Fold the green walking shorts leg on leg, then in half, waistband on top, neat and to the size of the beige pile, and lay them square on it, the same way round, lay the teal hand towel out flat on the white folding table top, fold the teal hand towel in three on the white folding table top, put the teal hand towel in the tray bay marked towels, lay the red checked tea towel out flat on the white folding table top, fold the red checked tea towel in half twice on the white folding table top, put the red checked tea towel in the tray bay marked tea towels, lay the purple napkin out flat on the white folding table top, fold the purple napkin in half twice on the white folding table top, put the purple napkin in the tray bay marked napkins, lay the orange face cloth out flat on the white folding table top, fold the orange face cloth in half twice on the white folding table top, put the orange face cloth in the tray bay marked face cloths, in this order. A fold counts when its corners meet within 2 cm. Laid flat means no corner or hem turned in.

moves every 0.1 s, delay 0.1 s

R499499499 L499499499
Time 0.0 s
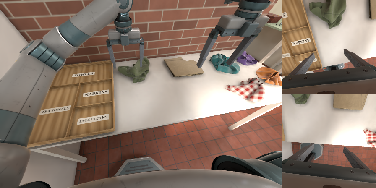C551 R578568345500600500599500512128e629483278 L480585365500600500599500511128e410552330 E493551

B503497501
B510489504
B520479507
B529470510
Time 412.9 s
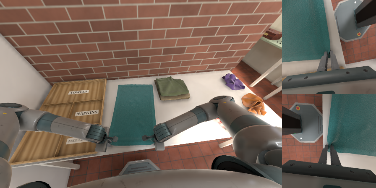C551 R523693296500600507499493600008e602612318 L444693294500600506500506400009e365594294 E493551

R501504499499500500495 L499503500
R501504499499500500500
hold
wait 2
L500503500
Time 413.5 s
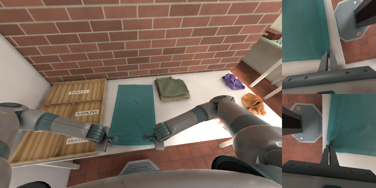C551 R523693296499600506499494600004e602612318 L444693294500600506500506400009e365594295 E493551

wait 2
R502498499 L500497501
R502491500 L500489502
R503481503498500500500 L500479504499499500500
R503471508 L500469507
R502463512 L501462509499500500495
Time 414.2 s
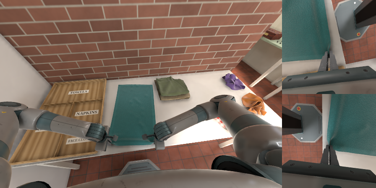C551 R523690296499600505499495600004e603609319 L444689294500600505500505400007e364591295 E493551

R502460516499500500500 L501460514499500501500e499468514
R502459523498500499500 L501458522498500501500
R502459530497500499500 L501458532497500501500
R501461537496500500500 L500460539
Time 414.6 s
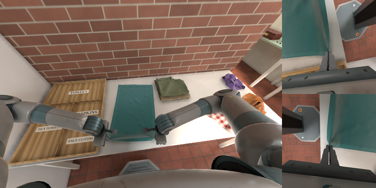C551 R524678302500600504499496600004e605600324 L444678300500600504501504400003e364581299 E493551

R501464542496500500500 L500463545497500500500
R500468547495500500500e507460515 L500467549496500500500
R499472550495500500500 L500470552496500500500
R498479553495501500500 L500478555496501500500
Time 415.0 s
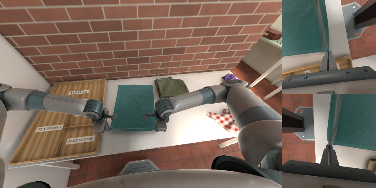C551 R524669313500600500499500600004e607591327 L444668312500600501501501400003e364572302 E493551

R498485555495501500500 L499486558496500500500
R499491557495501500500 L499493560496500500500e518487518
R500494559495500500500 L498496563496500500500e521490519
R500497559495500500500 L499499563496500500500
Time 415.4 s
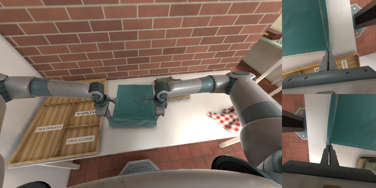C551 R523663333500600493500507600004e606581331 L443662332500600495500495400003e370565309 E493551

R500499559495500500500 L501501562496500500500
R499506559495500500500 L502507560497501500500
R499513559495500500500 L502514559497501500500
R499520556496500500500 L500521555497500500500
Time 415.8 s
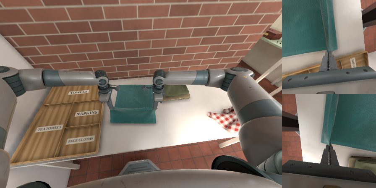C551 R523663349500599487500513599004e603580333 L443663349500600490500490400003e376565313 E493551

R499526551497501500500 L499527551497500500500
R500533544497501500500 L498532546e541524519
R500537537 L498536540499500501500
R500538528498500500500e469518505 L498537531499500501500
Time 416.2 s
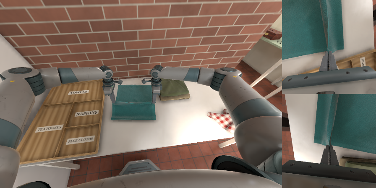C551 R523671366500598482500518598004e594583336 L443671366501599486500486401003e387571319 E493551

R499537520 L499536522
R499536514 L499535515
R500534510500500500500 L499533511
R501529506 L499527507500500500500
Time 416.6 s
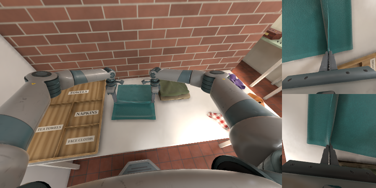C551 R522682374500598479500521598004e586588337 L443682375500599484500484401003e398579322 E493551

R501523502 L499521503
R501514500 L499512501
hold
L499502499
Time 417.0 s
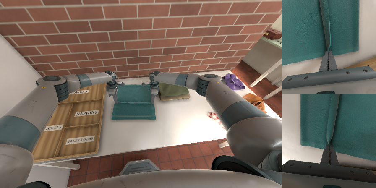C551 R523690376499598479500521598004e582593336 L443689377500599484500484401003e402584322 E493551

hold
R500500499
hold
R500499499499500500514 L498501498500500501515
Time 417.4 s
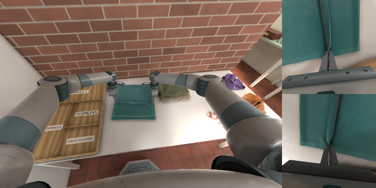C551 R523691376499598480500520598004e582593336 L443689378501599484500484401003e402585322 E493551

R500498500500500500507 L498501499500500501508
R499497502500500500512 L499499500500500501515
R499492502501500500500 L500493501501500500500
R499486502503500500527 L500486501502500500515
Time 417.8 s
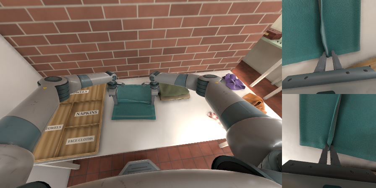C551 R523691376499598479500521598030e582593336 L443690377500599484500484401030e403585322 E493551

R499476501507500500500 L500475500505500500500
R500468500510500500500 L500467500507500500500e480476499
R500465499512500500500 L500465499508500500500e478474498
R500467498511500500500 L499469498507500500500e481477498
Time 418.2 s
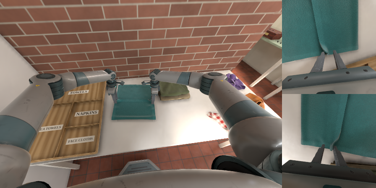C551 R523684377500599487500513599038e586590336 L443683378500599490500490401038e399581322 E493551

R500477498 L499479497
R500486499504500500500 L499488498
hold
R500498499
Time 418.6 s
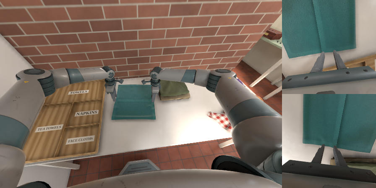C551 R522677377500600495500505600038e592585336 L443676378499600495500495400038e393574321 E493551

hold
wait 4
L499499498
hold
hold
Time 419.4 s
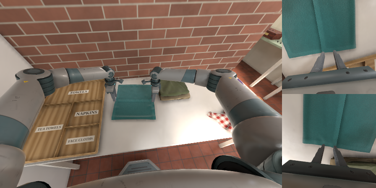C551 R523677377500600495500505600038e592585336 L443676378500600494500494400038e393574321 E493551

hold
hold
B505500500
B514499501
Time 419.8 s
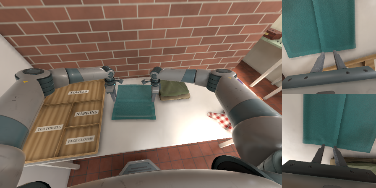C551 R523677377500600495500505600038e592585337 L442676378500600494500494400038e392574322 E493551

B525497501
B534495502
B540494502
B544494502
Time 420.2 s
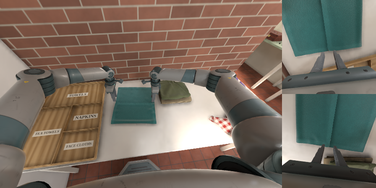C551 R523677378500600495500505600038e592585335 L442676379500600494500494400038e393574320 E493551

B545494502
B543494502
B539494502
B533495502
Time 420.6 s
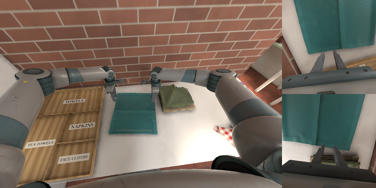C551 R523677376500600495500505600038e592585333 L442676377500600494500494400038e393574318 E493551

B525497502
B515498501
hold
hold
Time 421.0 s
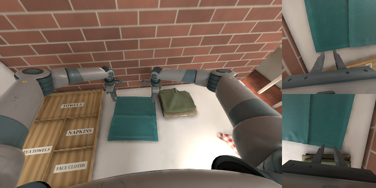C552 R523677376500600495500505600038e592585334 L442676376500600494500494400038e392573319 E493551

hold
hold
hold
hold
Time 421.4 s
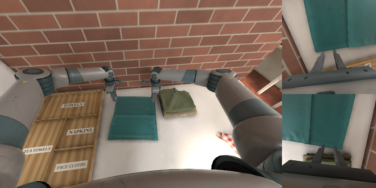C551 R523677377500600495500505600038e592585337 L442676378500600494500494400038e392574322 E493551

hold
hold
hold
hold
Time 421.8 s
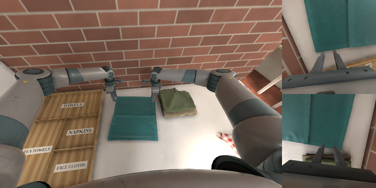C551 R523677377500600495500505600038e592585336 L442676377500600494500494400038e392574321 E493551

hold
R500503505 L501503504
R500507511 L502507510
R501513519 L503513517
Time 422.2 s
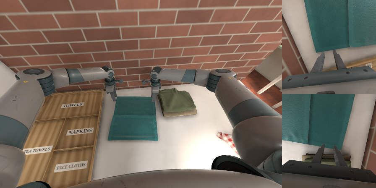C551 R523677377500600495500505600038e592585336 L442676378500600494500494400038e393574321 E493551

R502517526 L504518523
R502520530 L505521528
R503520532 L505522529501501500500
R502517528 L504519526
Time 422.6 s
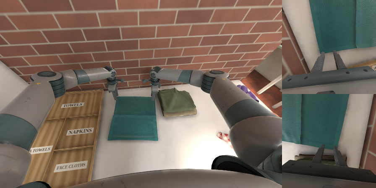C551 R523684387500600494500506600038e584589337 L444683387500600494500494400038e404581324 E493551

R502513521 L503515519
R501508512 L501508511
hold
L500500501
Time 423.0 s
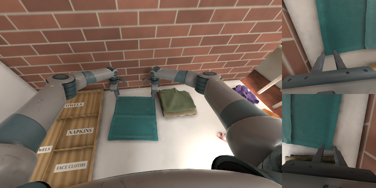C551 R524687392499600494500506600038e579591337 L444687392500600494499494400038e411584325 E493551

hold
hold
hold
R501503499 L500503499
R501507499 L500507499
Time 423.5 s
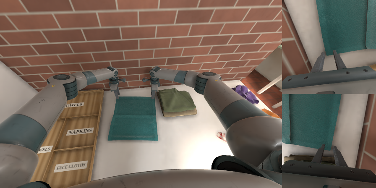C551 R524688393500600495500505600038e579591337 L445687392500600495499495400038e411585325 E493551

R502512498 L501512499
R502515498 L501515499
R502514498500501500500 L501515498
R502512498 L501513497
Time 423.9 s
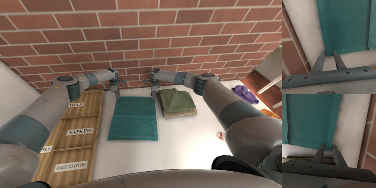C551 R524691392500600495500505600038e579593337 L445691393500600495499495400038e413587325 E493551

hold
L500503498
hold
hold
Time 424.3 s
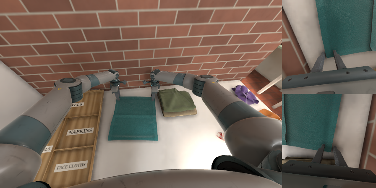C551 R525693393499600495501505600038e578594337 L445693393500600495499495400038e416589325 E493551

hold
R501502499500500499494 L500502498500500500494
R501503498
L500502498
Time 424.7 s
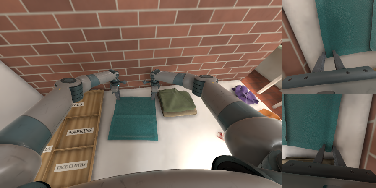C551 R524693393499600494501506600032e577594337 L445693393500600494499494400032e416589325 E493551

R500503498
hold
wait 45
R500503498500499500493 L501502498501500500493
R501503498
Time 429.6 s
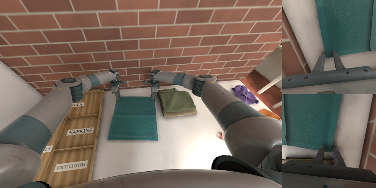C551 R524693393500600494501506600032e577594337 L445693393500600494499494400032e416589325 E493551

hold
R501503498501500500500 L500502497
hold
R501503498501500500493 L500502497500500499493
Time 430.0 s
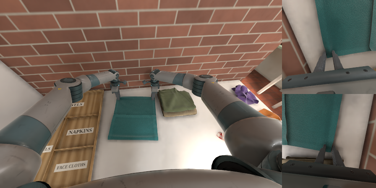C551 R525693393500600494501506600026e578594337 L445693393500600495499495400026e415589325 E493551

hold
R501503498
hold
hold
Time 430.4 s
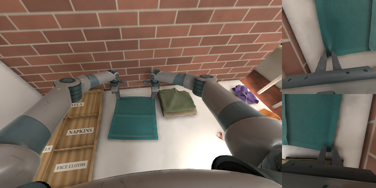C551 R524693393500600495501505600021e578594337 L445693393500600495499495400019e415589325 E493551

R501503497500500500491 L500502498500500500493
hold
R502503497 L500502498
hold
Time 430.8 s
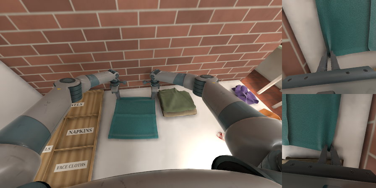C551 R524693393499600495501505600014e578594337 L445693393500600494499494400013e415589325 E493551

R502503497500500499494 L500502498500500500495
hold
hold
L499502498
hold
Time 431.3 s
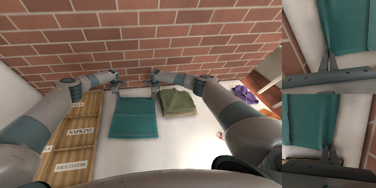C551 R524693392499600495501505600008e578594337 L445693392500600494499494400007e415589325 E493551

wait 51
R502497497 L499496497
R501490496e502493503 L499489496501500500500e492491502
R501481495e507487503 L499479494e484483502
R500471493501500500495 L499470492502499500500
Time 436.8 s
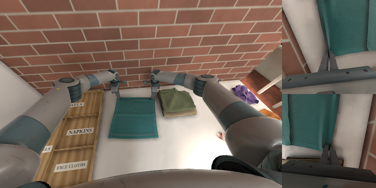C551 R524692392500600495501505600007e579593337 L445692392500600494499494400006e414588324 E493551

R500465490502500500500 L498464488502499500495
R499461486503500500500 L498461484503500500500
R500460478503500500500 L498460477503500500500
R499458471504500500500 L498459470504500500500
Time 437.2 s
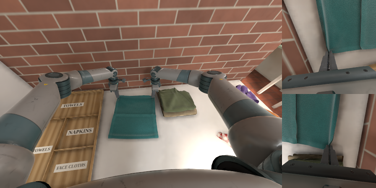C551 R524682388500600497501503600004e587586337 L445681388500600497499497400004e401578324 E493551

R500460463505500500500 L498461462505500500500e456468488
R501463456506500499500e532482493 L499463455506500500500
R501467450507499499500e530484492 L500466449507499500500
R500473445507499500500e527488491 L501469444507499500500
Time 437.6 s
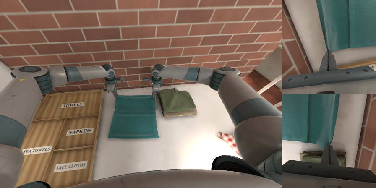C551 R524669378500600504501496600004e598580335 L445669377500600504499504400004e386567319 E493551

R500479444508499500500 L500476442508499500500
R500485444508500500500 L500483441508500500500
R499490444508500500500 L500490440508500500500
R499494443508500500500 L500494440508500500500
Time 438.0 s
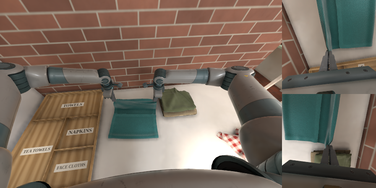C551 R524663361500599513500487599003e606579332 L445662360500599513500513401003e375563313 E493551

R499496444508500500500 L500497440509500500500
R501498444509500500500 L499499440509500500500
R502505445509500500500 L498506440509499500500
R501512445509499499500 L499513441509499500500
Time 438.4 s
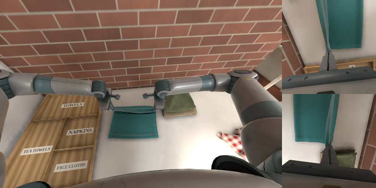C551 R524662346499598521500479598003e608582330 L445662344500598521500521402003e369565308 E493551

R501520448508500499500e492530493 L500520444508499499500
R500524452508500500500 L500525449508500500500
R500528457507500500500 L500530455507500500500
R499531461506500500500 L499534461506500500500
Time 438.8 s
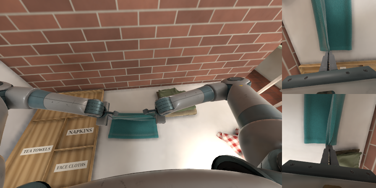C551 R524667330500595530500470595003e606591327 L445667327500595530501530405003e365574303 E493551

R500534469505500500500 L499536468505500500500e501537487
R500535475504500500500 L499536476504500500500e503533488
R499534481 L499535483503500500500e504529490
R499532485502500500500 L499533487e504525491
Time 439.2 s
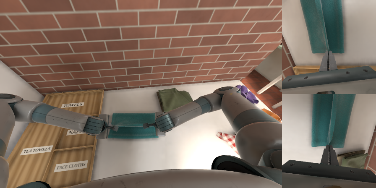C551 R524677320499594535500465594003e604603323 L445678317500594535501535406003e365586298 E493551

R500528490 L500528492502500500500e504520493
R501522494 L501522494
R501513497501500499500 L501513497
R501507498
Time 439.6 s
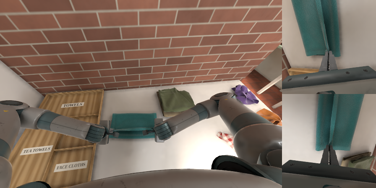C551 R524687316499593537500463593004e602609319 L445688313500593537501537407003e367594295 E493551

hold
hold
R501500499
hold
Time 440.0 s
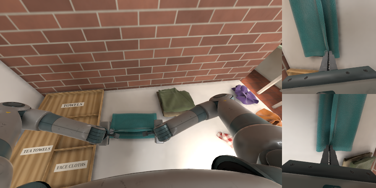C551 R524688316500593537499463593004e602610319 L445689313500593537501537407003e367595295 E493551

hold
R499500496 L499500496
R498501493 L498500494
R498501493 L497500494
R499500495
hold
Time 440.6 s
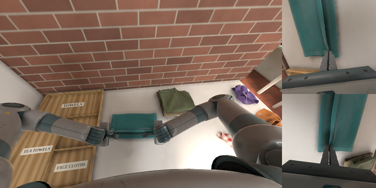C551 R523688314500593537499463593004e601611319 L444689312500593537501537407003e366595294 E493551

hold
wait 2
R501499497500500500514 L500498497500500500515
R501498496500500500523 L500497496500500500523
R500495495499500500500 L500494495499500500500
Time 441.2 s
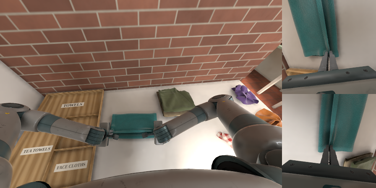C551 R523688314500593537499463593006e601611319 L444689312500593537501537407019e366595294 E493551

R500491496497500500512 L500491496497500500512
R500484498493500500500 L499484498493500501500
R500478500489500500500e506475514 L498477500489500501500
R499473501485500500500 L499470500485500500500
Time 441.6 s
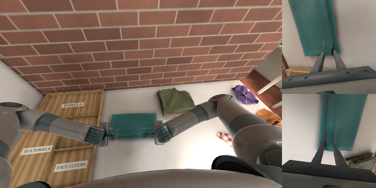C551 R523685313500594533499467594039e602608321 L444686311500594533501533406038e365591296 E493551

R498470500482500500500 L500468499482500500500
R499471500483500500500 L500470499483500500500
R499475499486500500500 L501475499486500500500e502467514
R499483499 L501483498491500500500e502478510
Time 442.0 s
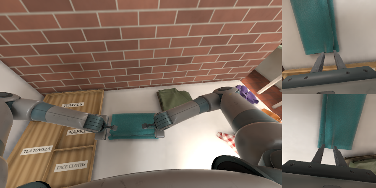C551 R523677313500599516499484599039e604599325 L443677311500599517500517401038e364579300 E493551

Le502487506
R500496498498500500500
hold
hold
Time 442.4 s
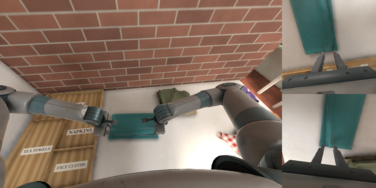C551 R523674313500599511499489599039e604597326 L443674311500599511500511401038e365576301 E493551

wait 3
L501500500
L502500500
hold
hold
